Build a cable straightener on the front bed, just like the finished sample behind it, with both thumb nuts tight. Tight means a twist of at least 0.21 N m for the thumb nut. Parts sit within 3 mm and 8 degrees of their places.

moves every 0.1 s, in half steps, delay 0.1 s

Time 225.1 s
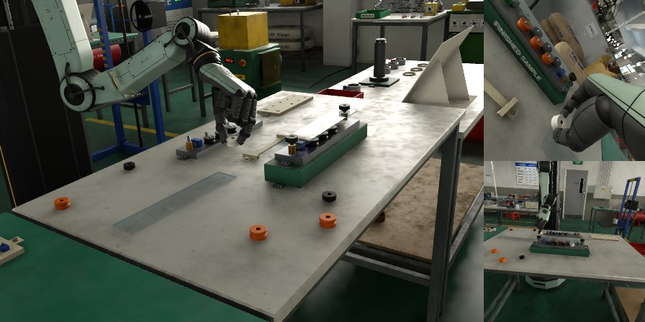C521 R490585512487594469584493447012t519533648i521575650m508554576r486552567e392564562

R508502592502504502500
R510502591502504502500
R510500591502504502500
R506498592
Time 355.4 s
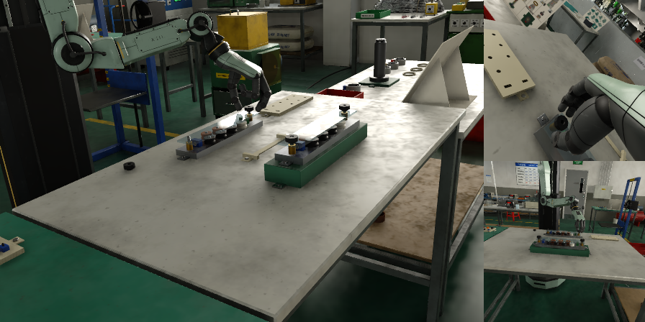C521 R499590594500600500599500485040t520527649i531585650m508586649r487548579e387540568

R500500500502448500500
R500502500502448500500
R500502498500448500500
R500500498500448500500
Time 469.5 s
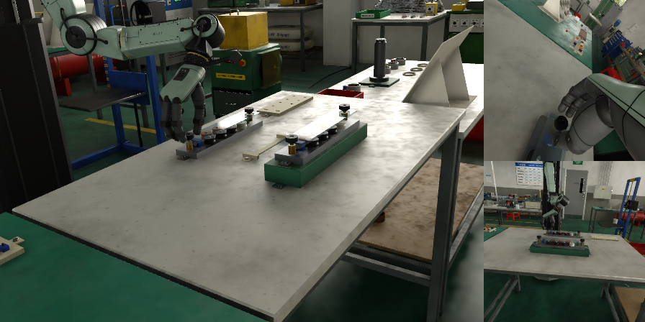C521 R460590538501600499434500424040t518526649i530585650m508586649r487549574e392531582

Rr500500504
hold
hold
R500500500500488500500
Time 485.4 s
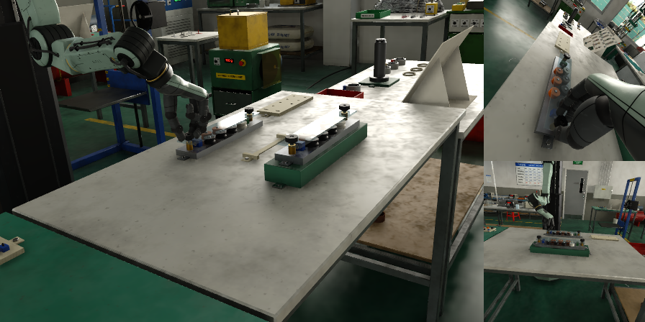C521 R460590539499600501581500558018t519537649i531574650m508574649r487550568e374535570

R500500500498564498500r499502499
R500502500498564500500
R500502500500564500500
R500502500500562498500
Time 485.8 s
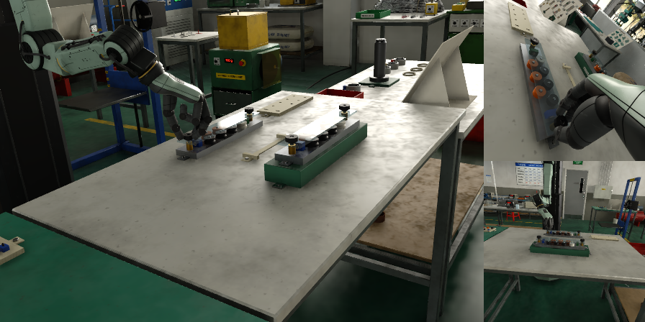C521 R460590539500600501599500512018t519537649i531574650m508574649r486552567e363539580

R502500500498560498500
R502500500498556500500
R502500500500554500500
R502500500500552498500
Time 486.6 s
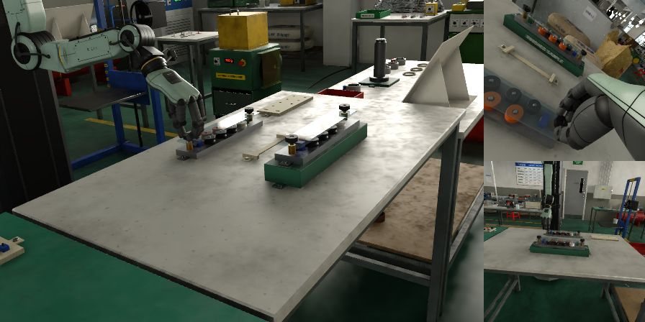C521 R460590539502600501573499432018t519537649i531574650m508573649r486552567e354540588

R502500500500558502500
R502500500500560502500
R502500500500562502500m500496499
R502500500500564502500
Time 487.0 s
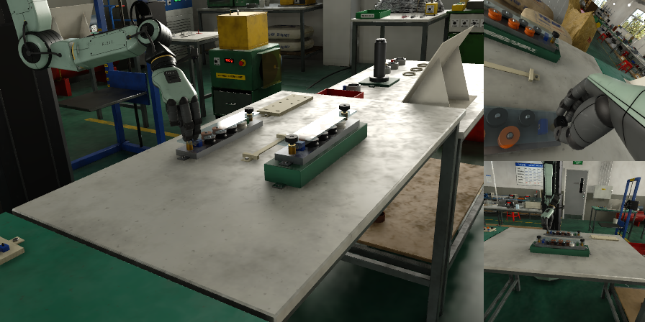C521 R460590539502600500536499407018t519536648i531574650m508573649r486552567e360539587

R502500500500566502500
R502500498502566502500
R502500498502566502500
R502500500502566502500
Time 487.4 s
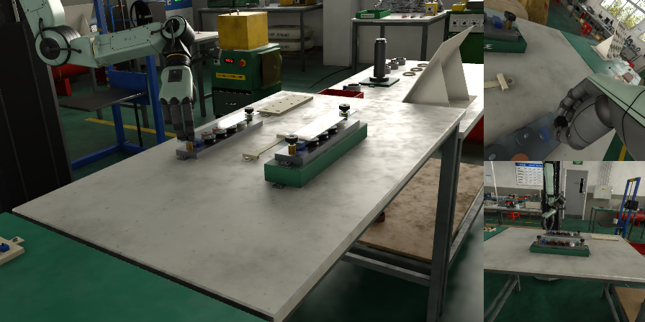C521 R460590538502600500486500401018t518536648i531574650m508573649r486552567e372537586

R500500500502566504500t505516496
R500500498502560504500
R502500498502548502500
R500500500502532502500
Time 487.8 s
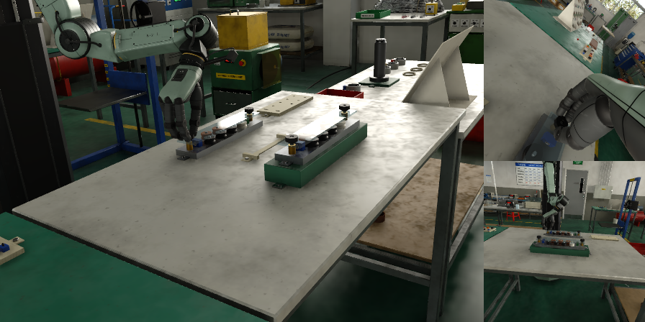C521 R460590538502600499443500418018t518536649i530574650m508573649r486552567e387533583

R500498500502516502500
R500500498
hold
hold
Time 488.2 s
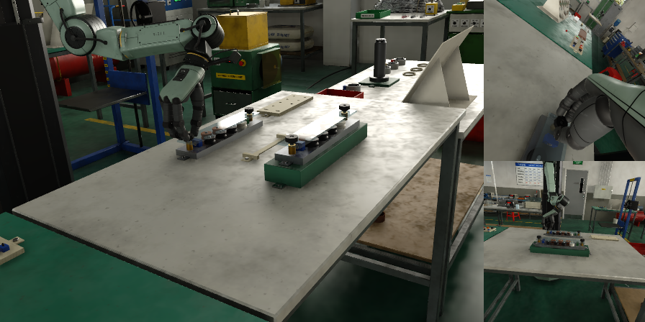C521 R460590538501600499434500425018t519536649i530574650m508573649r486552567e392531582

Rt503510497i499494498m500498499
Rt500502500i500499500m500499500
Rt500499500i500501500m500501500
R500502500
Rt501500500i500501500m500502500
Rt501500500i500501500
Rt501496500i500505500m500505500
Rt501492500i500508500m500509500r500498505
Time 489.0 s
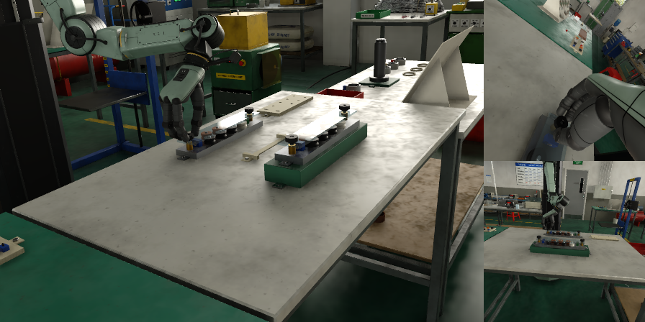C521 R460590538501600499434500425022t518534649i531576650m508575649r486552567e392531582

R500500500t501491499i500509500m500509500r500499506
Rt500496500r501499506
Rr501499506
Rt500501500r500499506
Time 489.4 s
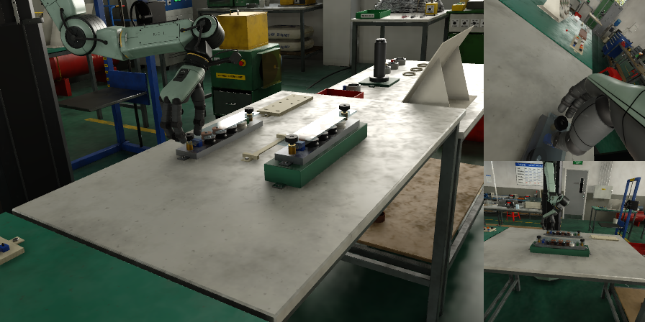C521 R460590538501600499434500425040t519525648i531585650m508584649r486551573e392531582

Rr500498505
Rr500499503
R500500500500492500500
R500500500500476500500
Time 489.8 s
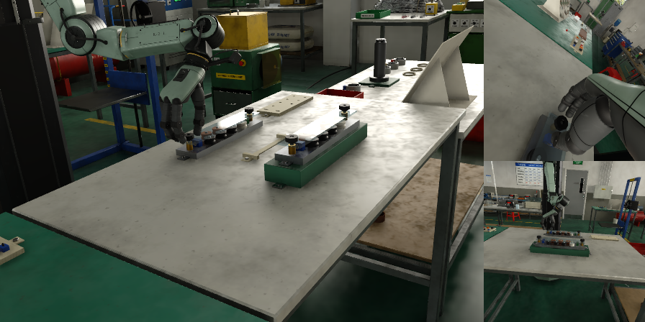C521 R460590538501600500434500425039t519526648i531586650m508585649r486548579e392531582

R500500500500458500500
R498500500500436500500
R498500500500422500500
R498500500498418498500
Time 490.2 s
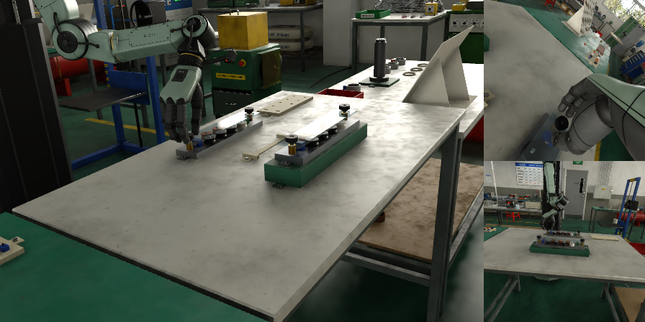C521 R460590538500600500462501408040t519526648i531586650m508585649r487548580e383534584

R498500500498420498500
R498500500500424498500
R500500500500428498500
R500500500500434498500
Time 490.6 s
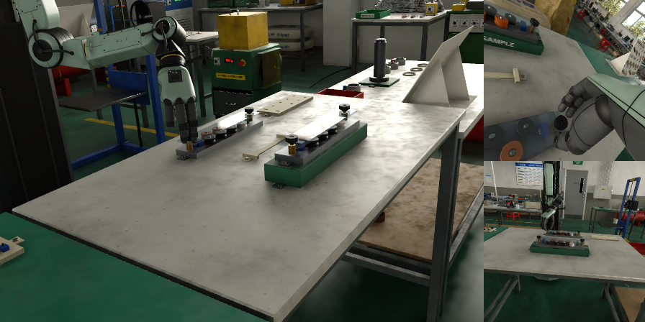C521 R460590539500600500522500403040t519526648i531586650m508585649r487548580e365539586

R500498500500438498500
R500498500500442496500
R500500500500446498500
R498502500500446498500
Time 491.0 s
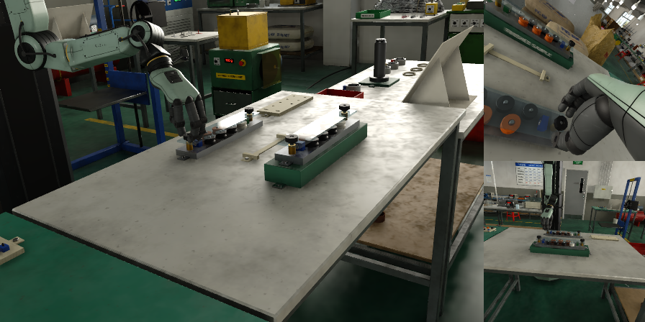C521 R461590539500600500565500424040t519526648i531586650m508585649r487548580e356540588

R500500500502446498500
R500500498502448500500
R500500498500448500500
R500500500500448498500
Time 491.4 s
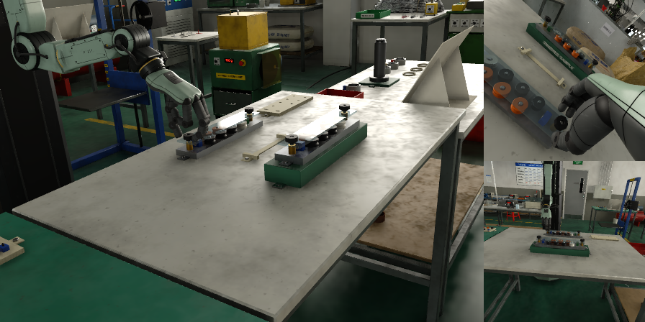C521 R461590539500600501591500458040t519526648i531586650m508585649r487548580e355540588

R500500500500446500500
R500500498500442500500
R500500498502440500500
R500500498502434502500
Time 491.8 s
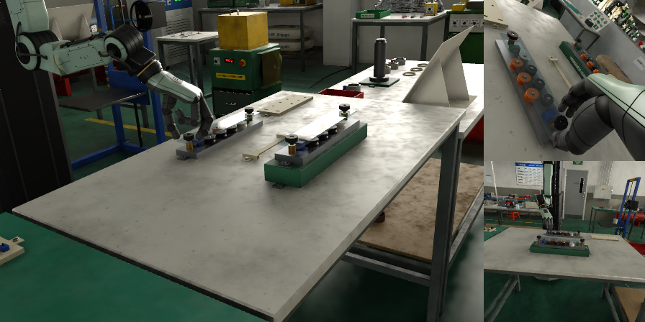C521 R460590539501600500600499499040t519526648i531586650m508585649r487548580e359539584

R500500500500430502500
R500500500500426502500
R500502500500420502500
R500500500502418502500
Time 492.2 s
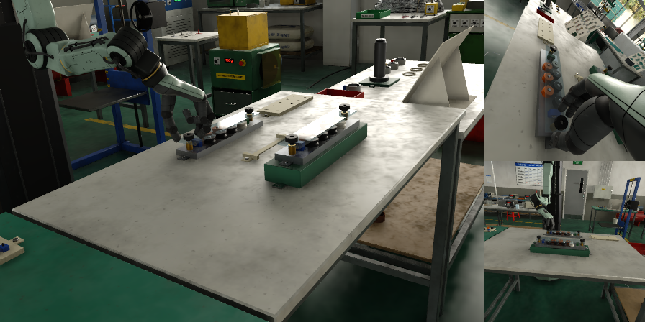C521 R460590540500600500586500551040t519526648i531586650m508585649r487548580e370537574

R500500500502418502500
R500500498500416502500
R500498500500418502500
R500498500500434504500
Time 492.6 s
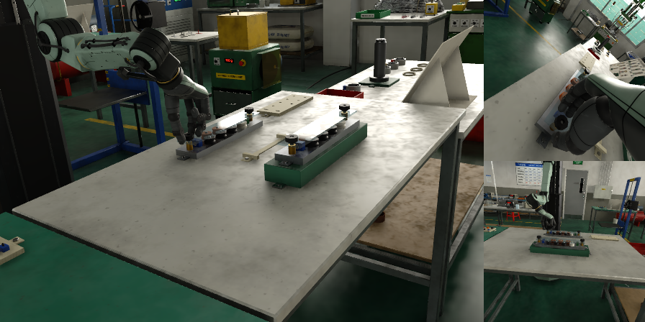C521 R460591539501600500539499592040t519526648i531586650m508585649r487548580e385530562

R500498500500452504500
R500498500500474502500
hold
hold
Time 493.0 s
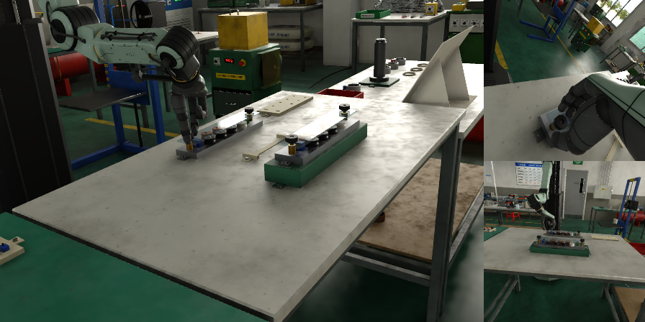C521 R460590539500600501502499600040t519526648i531586650m508585649r487548580e395524558

hold
hold
Rt500503500i500497500m500498500
Rt500505500i500495500m500496500
Rm500496500
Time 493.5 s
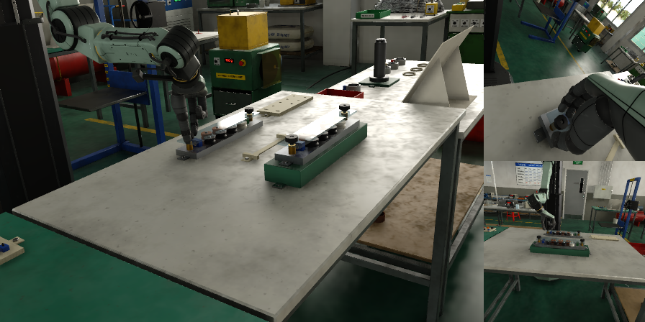C521 R460590539500600501502499600037t519528648i531584650m508584649r487548580e395524558

Rt500504500i500495500m500496500
Rt500503500i500495500m500496500
Rt500503500i500495500m500496500
Rt500504500i500495500m500496500
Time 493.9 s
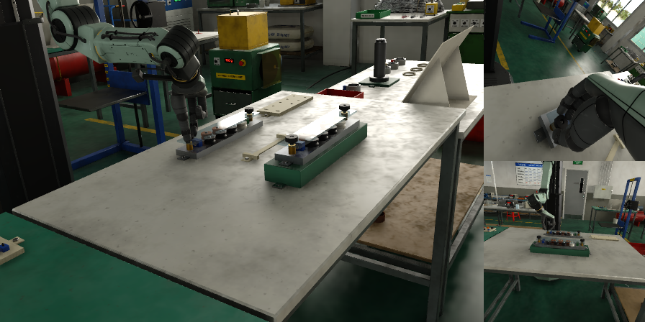C521 R460590539500600501502499600026t520533648i531578650m508579649r487548580e395524558

Rt500504500i500495500m500496500
Rt500504500i500499500m500496500
Rt500499500m500496500
Rt500503499i499496499m500499500
Rt501509497i499493498m500497498r500500497
Rt501512497i499492498m500496498r500500496
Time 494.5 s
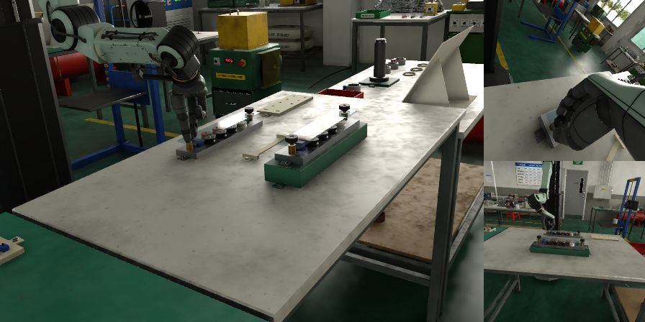C521 R460590539500600501502499600021t519535649i531575650m508575650r487548580e395524558

Ri499493498
R500500500500506500500r500500497
R500500500500518500500r500500497
R500500500500532500500t501511497r500500497
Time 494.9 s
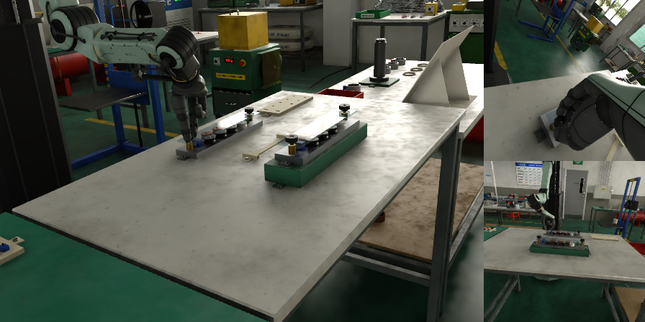C521 R460590539500600501506499600019t519536648i531574650m508574649r487548575e395524558

R500500500498548500500t502512497m499495498r500501497
R500500500500560500500i499493498r500501497
R500500500500562498500t502513497r500501497
R500500500500562498500t502514497i499492498m500494498r500501497
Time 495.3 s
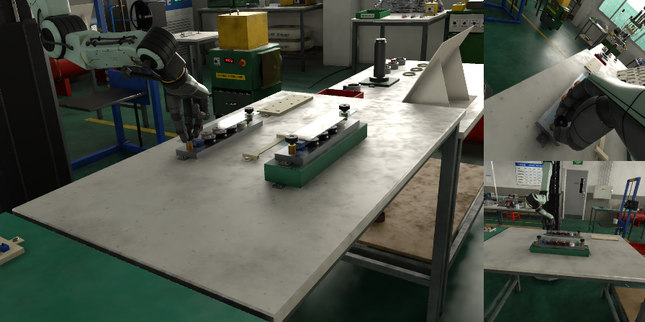C521 R460590539499600501543500590019t519536648i531574650m508574649r487549571e386529562

R500500500500562500500t502515496
R500500500500560500500r500501498
R500500500500560498500i498492497r500502499
R500500502500562498500
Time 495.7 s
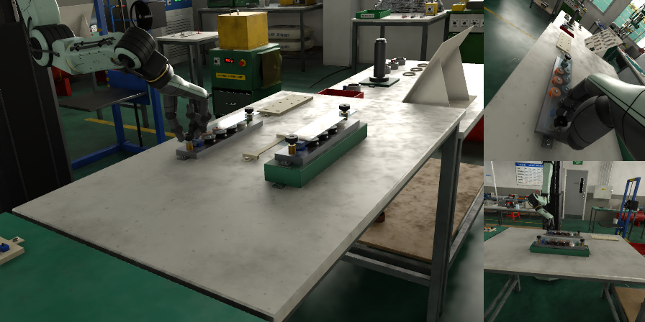C521 R460590539499600501580500560019t519536648i531574650m508574649r487551568e375535570

R500500502498562500500
R500500500498560500500
R502500500500560498500
R502500500500560498500
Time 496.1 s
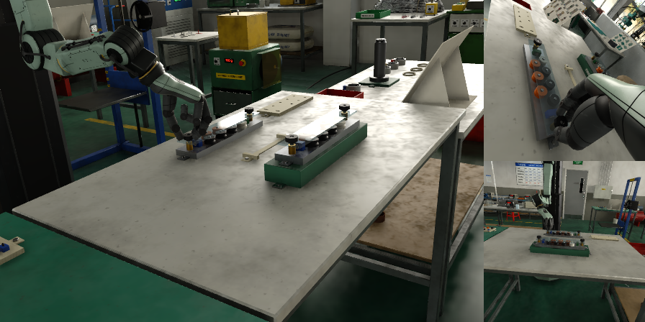C521 R460590539500600501599500516019t519536648i531574650m508574649r487552568e364538580

R500500500498558500500
R502500500498556500500
R502500500500554500500
R500498500500554498500
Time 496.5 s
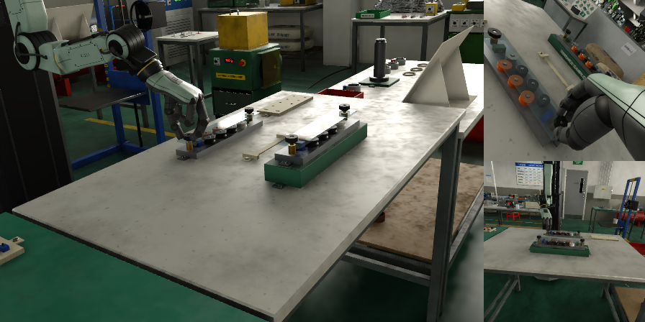C521 R460590539500600501596500472019t519536648i531574650m508573649r487552568e357540586

R500500500500554498500
R500500500500552500500
R500500500500552502500
R502500500500554502500
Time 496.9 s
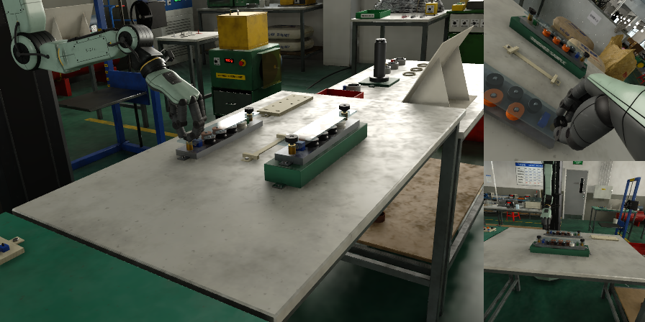C521 R460590539501600501577500436019t519536648i531574650m508573649r487552568e354540588

R500500500500556500500
R500500500500560500500
R500500500500562500500t504515496i499492498
R502500500500562502500
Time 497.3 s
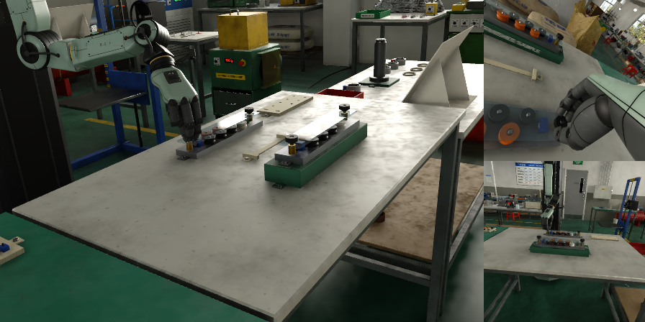C521 R460590539502600500541500409019t519536648i531574650m508573649r487552568e359540587

R502500500500560502500
R502500500500560502500
R502500500502562502500
R502500498502562502500
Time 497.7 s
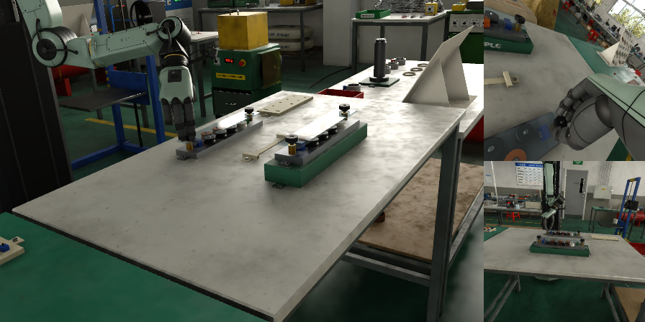C521 R460590538502600499495499400019t519536649i531574650m508573649r487552568e370538586

R502500498502562502500
R500500500502562502500
R500500500502558502500
R502500498502546502500
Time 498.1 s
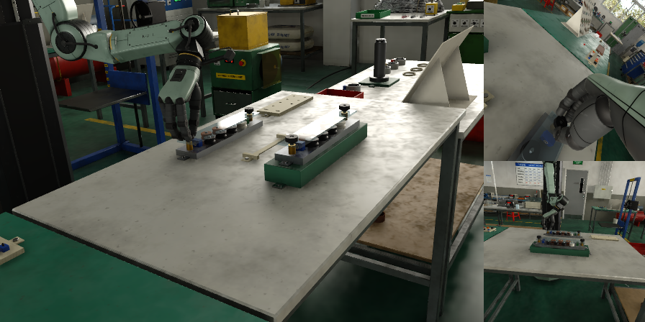C521 R460590538502600499450500413019t519535649i531573650m508573649r487552568e384534584

R502500498502530502500
R500500498502514502500
hold
hold
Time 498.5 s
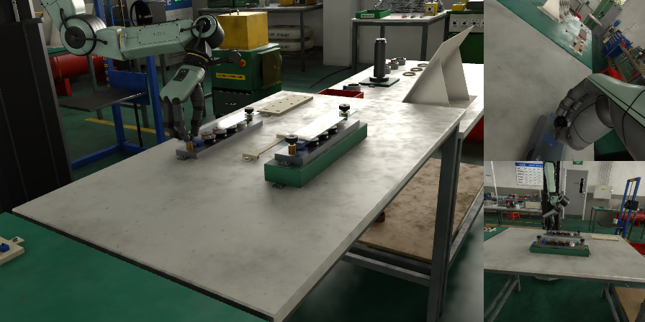C521 R460590538501600499434500425019t519535649i531573650m508573649r487552568e392531582

Rt502509498i499496499m500497499
R500502498t500502500i500499500m500499500
Rt500499500i500501500m500501500
hold
Rt501500500i500501500m500501500
Rt501500500i500502500m500502500
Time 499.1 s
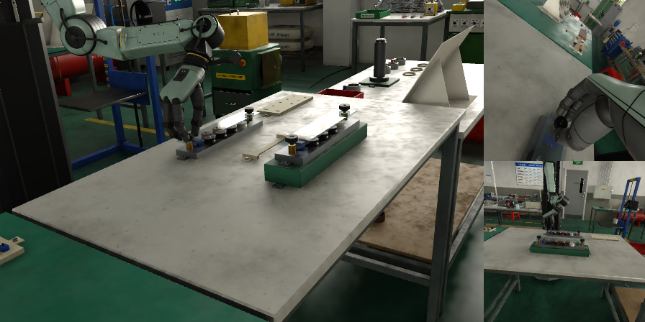C521 R460590538501600499434500425022t518533649i531574650m508574650r487552568e392531582

R500502500t501497500i500504500m500505500
Rt501493500i500509500m500509500r500498505
Rt501492499i500509500m500509500r500499506
Rt500496500r500499506
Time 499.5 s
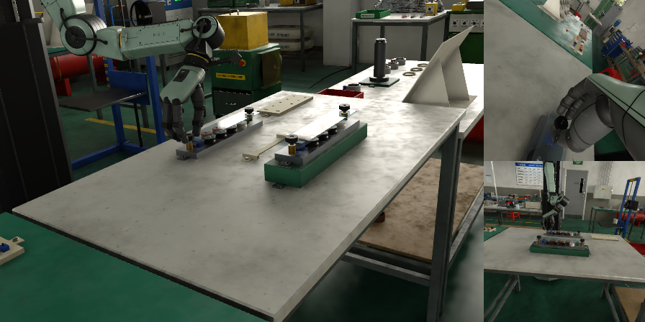C521 R460591538501600499434500425033t519528649i531581650m508581650r487551570e392531582

Rr500499506
Rt500501500r500498505
Rr500498504
hold
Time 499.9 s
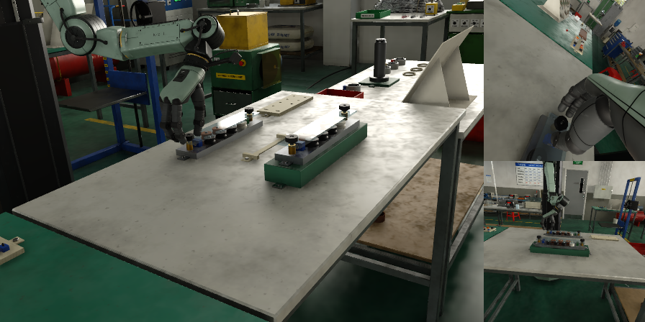C521 R460591538501600499434500424040t520526649i531585650m508585650r487549578e392531582

R500500500500494500500r500500501
R500500500500478500500r500500501
R498500500500458500500
R498500500500436500500
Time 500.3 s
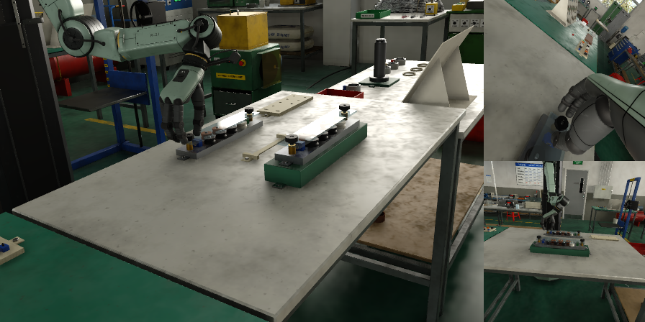C521 R460591538501600500444500417039t520527648i531585650m508585650r487548579e390532582

R500498500500422498500
R500498500498420498500
R498500500498420498500
R498502500500424498500
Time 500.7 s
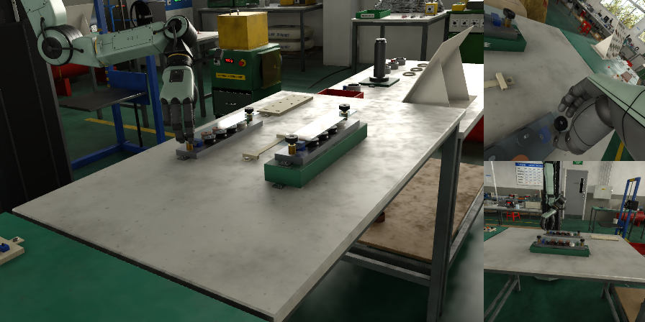C521 R460590538500600500499500400039t520527648i531585650m508585650r487548580e374537585

R498500500500430498500
R500500500500434498500
R500500500500438498500
R500500500500442498500
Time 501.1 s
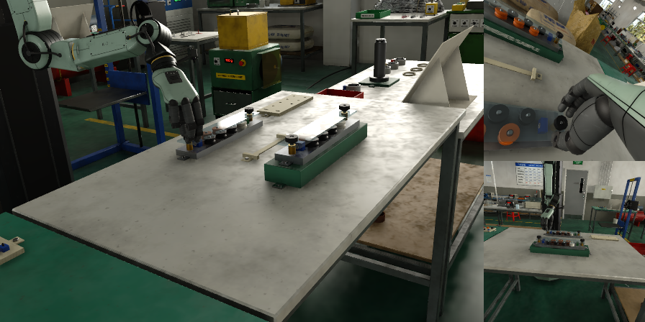C521 R460590539500600501551500414039t520527648i531585650m508585650r487548580e360539587

R500500500500444498500
R500500500500446498500
R500500500500448498500
R500500498500450498500
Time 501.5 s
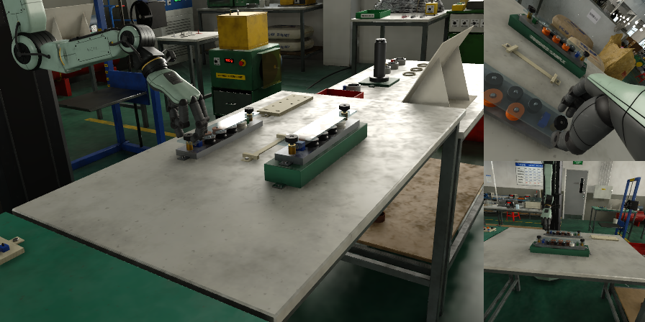C521 R461590539500600500582500443039t520527648i531585650m508585650r487548580e355540588

R500500498502448500500
R500500500502448500500
R500500500500446500500
R500500500500444500500
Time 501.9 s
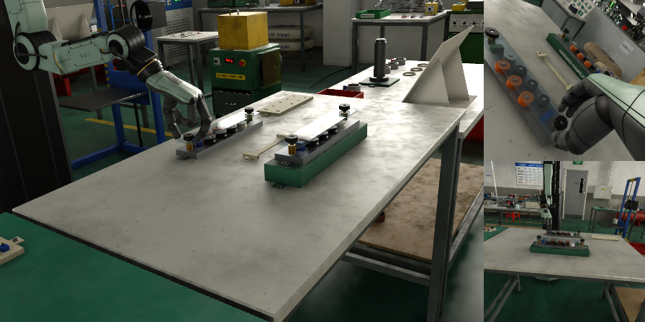C521 R460590539501600500598500480039t520527648i531585650m508585650r487548580e356540586

R500500498500440500500
R500500498500436500500
R500500500502430502500
R500500500502424502500
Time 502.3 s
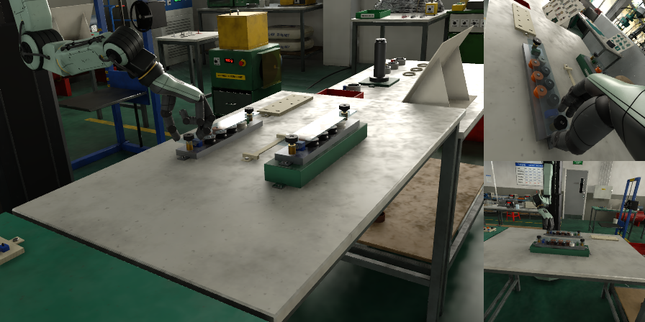C521 R460590539501600500596499528039t520527648i531585650m508585650r487548580e363539580

R502500498500422502500
R500500500500420502500
R500500500500418502500
R500500500500418502500
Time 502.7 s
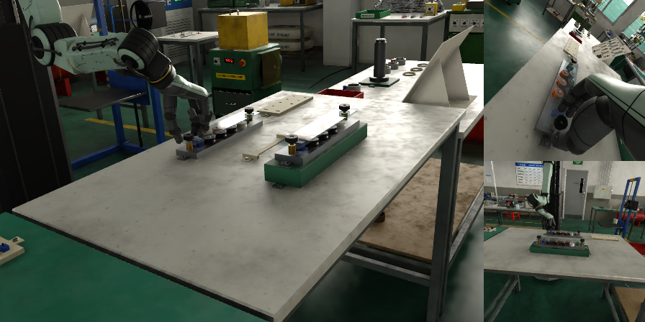C521 R460591539501600500562500578039t520527648i531585650m508585650r487548580e376534568

R500498500500422504500
R500498500500436504500
R500498500500454502500
R498498502500476502500
